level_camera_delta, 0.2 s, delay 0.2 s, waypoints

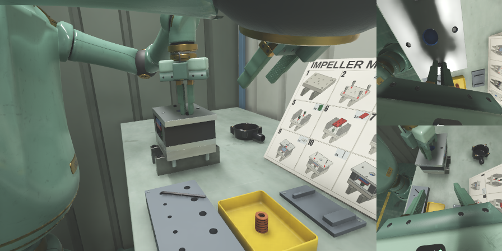R 127 39 418, -42 71 57, 81 0 58, 70. L -11 117 554, 0 100 -1, 98 0 -21, 9. Base. Camera 287, -2 27 96, 100 7 0

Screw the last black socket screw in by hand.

R500500500500500500500 L501501500500499500505 B500500500
